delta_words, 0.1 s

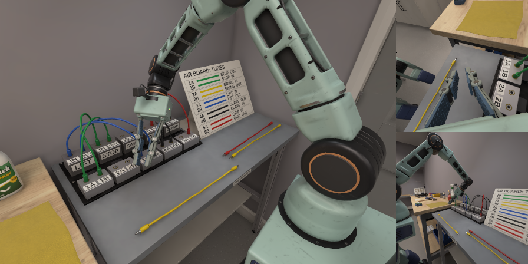R -138 381 473, -12 72 -69, -99 0 17, 20. Base. Camera 518, 2 52 85, 100 -4 0

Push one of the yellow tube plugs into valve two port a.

R right 19 down 30 near 34 tipnear 7 cw 14 tipleft 2 B500500500
